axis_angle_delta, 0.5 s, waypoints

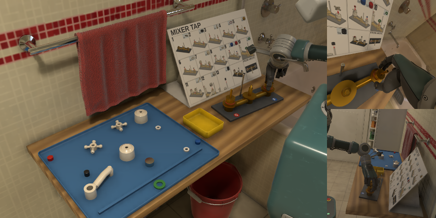R 345 -639 65, 0 0 -100, 31 -95 0, 44, tips 15 17 125, 23 76 126, 6 77 126, -10 40 66, -21 39 60. Base. Camera 49 486 698, 48 -67 -57, -81 -58 1

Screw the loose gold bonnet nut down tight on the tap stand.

position: 0.1 -0.2 0.0; rotation: 0.01 -0.01 1.00 24.9; gripper: 4.4; thumb: 0.0 -0.1 0.0; index: 0.0 0.0 0.0; middle: 0.0 0.0 0.0; ring: 0.0 0.0 -0.1; little: 0.0 0.0 -0.1
base: 0.0 0.0 0.0
